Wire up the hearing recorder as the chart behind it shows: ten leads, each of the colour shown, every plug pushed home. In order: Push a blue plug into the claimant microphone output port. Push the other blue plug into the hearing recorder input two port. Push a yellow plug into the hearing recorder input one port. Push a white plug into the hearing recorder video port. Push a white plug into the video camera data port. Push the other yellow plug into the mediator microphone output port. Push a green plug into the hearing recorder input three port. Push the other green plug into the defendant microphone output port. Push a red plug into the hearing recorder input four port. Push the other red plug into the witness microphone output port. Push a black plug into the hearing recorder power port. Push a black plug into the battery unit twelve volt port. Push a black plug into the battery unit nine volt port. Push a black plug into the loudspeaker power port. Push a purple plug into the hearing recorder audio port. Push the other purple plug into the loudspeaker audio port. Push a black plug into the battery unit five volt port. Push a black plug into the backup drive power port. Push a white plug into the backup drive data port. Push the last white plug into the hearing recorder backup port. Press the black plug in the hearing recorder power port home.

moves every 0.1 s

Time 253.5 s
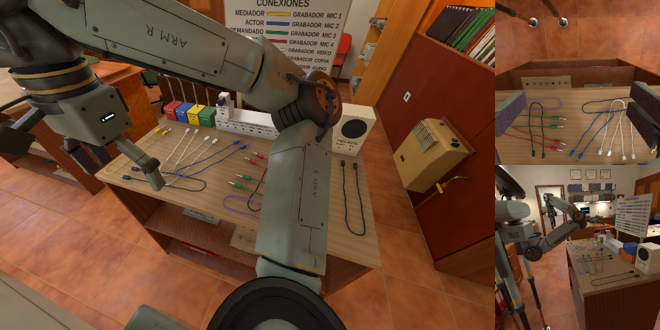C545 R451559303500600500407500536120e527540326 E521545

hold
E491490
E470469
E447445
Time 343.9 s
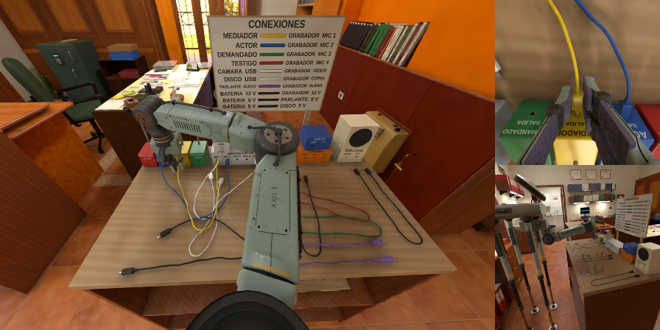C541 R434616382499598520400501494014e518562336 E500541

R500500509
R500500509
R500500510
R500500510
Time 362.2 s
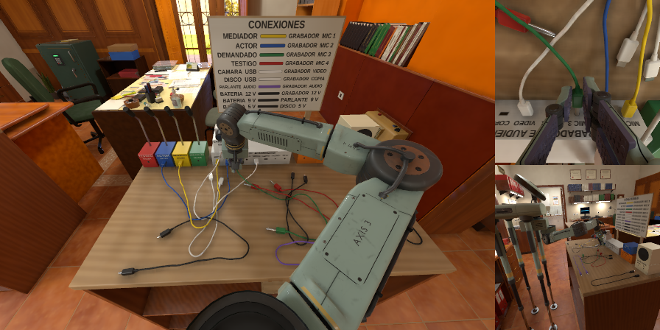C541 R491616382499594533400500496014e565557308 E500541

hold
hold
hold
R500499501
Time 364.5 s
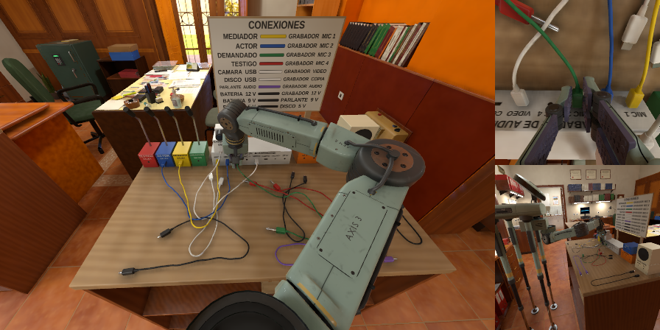C541 R491616388499595532400500496014e562559312 E500541

R501500501
R501500500
R501500499
hold
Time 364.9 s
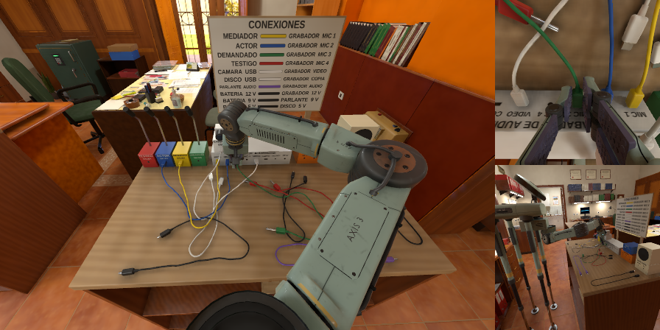C541 R491616388498594533400500496014e563559311 E500541

hold
R501500499500501499514
hold
hold
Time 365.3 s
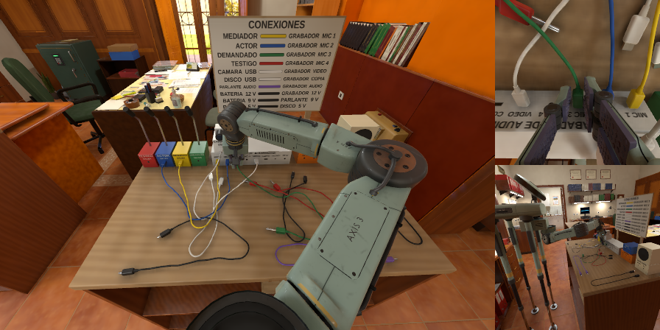C541 R491616387499594534400501496021e563558311 E500541

hold
hold
hold
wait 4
R500498499
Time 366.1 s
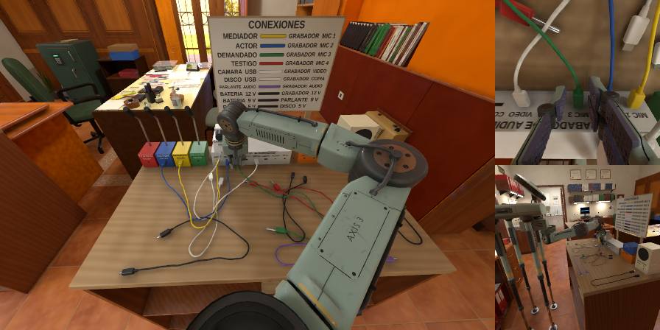C541 R491616387499594534400501496028e563558311 E500541

R500495497
R500490495e502493496
R500485492
R501480487500498500500
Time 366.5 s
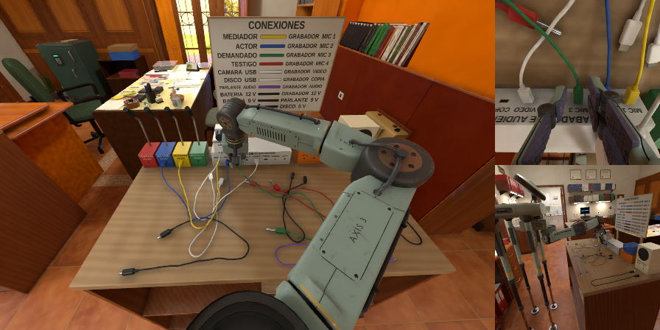C541 R491613385499594534400501496028e564556310 E500541

R503478482499497500500
R507481480499494500500e511491483
R508488479499490500500
R510495480498488500500
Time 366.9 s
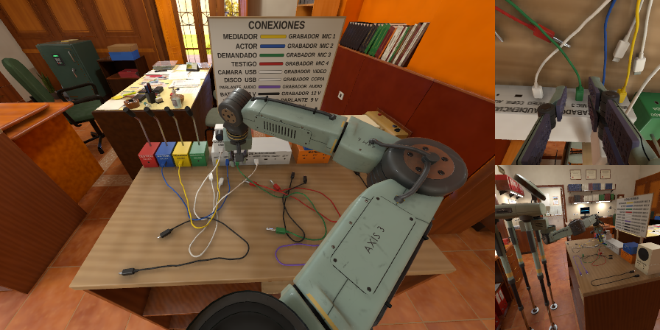C541 R494605377497594533401501488028e568553303 E500541

R510497479498487499500
R511498478498486499500
R510498479498486499500
R511498480498487500500e513505482
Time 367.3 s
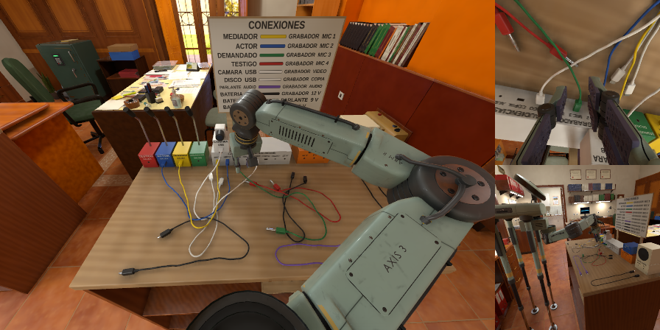C541 R498604368491595530405501468028e575556296 E500541

R511497480498487500500
R511497480498487500500
R510498481498487499500
R510498481499487499500
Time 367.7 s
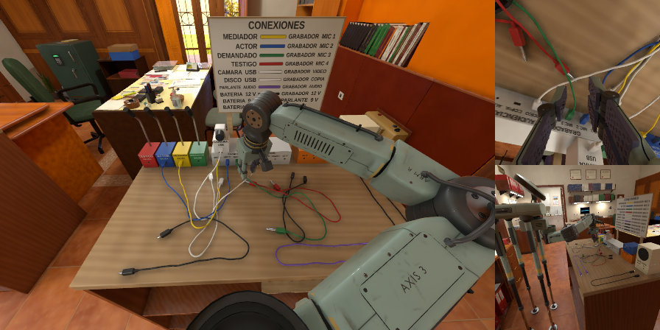C541 R502603360487596526413501451028e580559288 E500541

R510497480499487499500
R511497480498487499500
R512499480498487499500e509507483
R512500480498487499500
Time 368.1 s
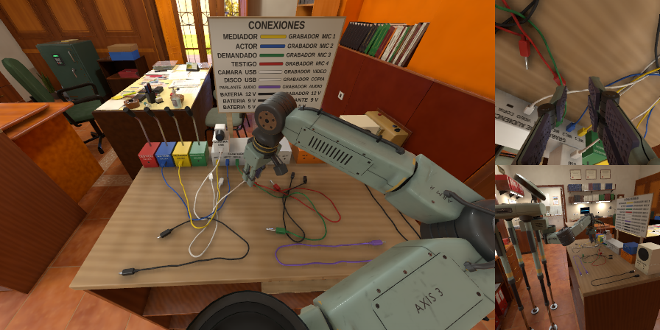C541 R507602352483596521424501435028e584563281 E500541

R513501480498487499500
R513502481499486499500
R513503482499487499500
R513504482499487499500
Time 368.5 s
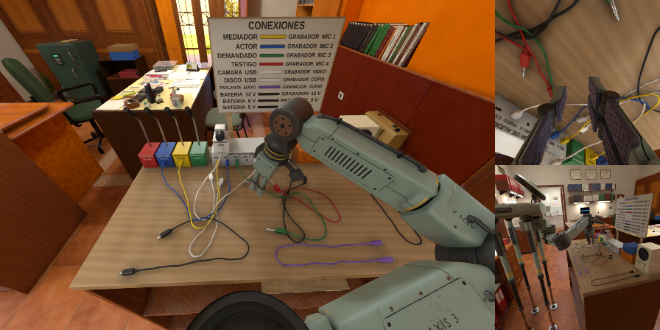C541 R512603344481597517438501422028e588569274 E500541

R514505482499487499500e506511482
R514506481499487499500
R514507482499487499500
R515507483499487499500
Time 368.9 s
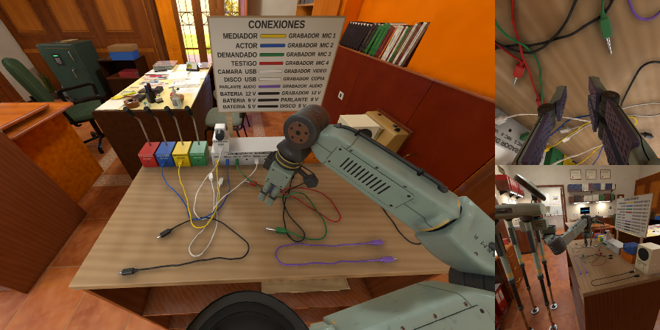C541 R518605336479597512454501411028e590574267 E500541

R515507482499487499500
R514506481499487499500
R514507480499487499500e503510481
R513507481499488499500
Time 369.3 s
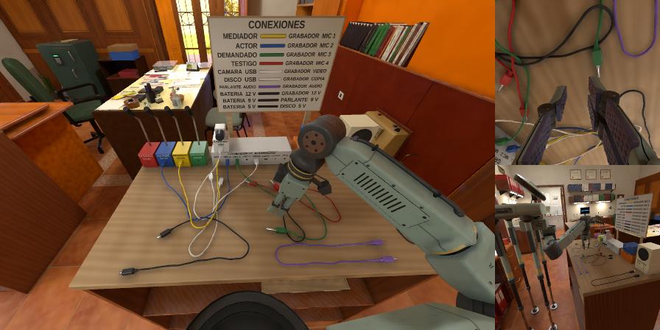C541 R524608328479597507471501404028e592580259 E500541

R512507482499488499500e502504481
R510506485499489499500e501498482
R510504487499491499500e501493482
R507502490500494499500
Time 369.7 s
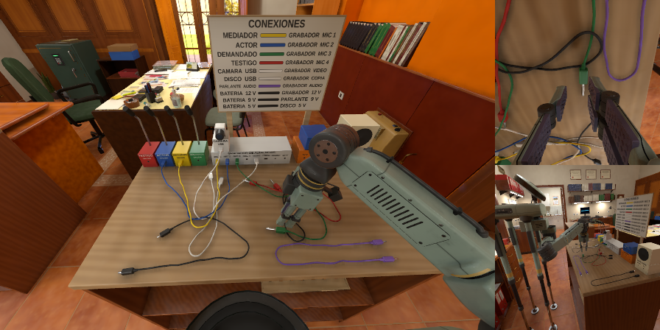C541 R529610321479598503487500401028e592580251 E500541

R505501494500496499500
R503503496
R502501499499499500500
hold
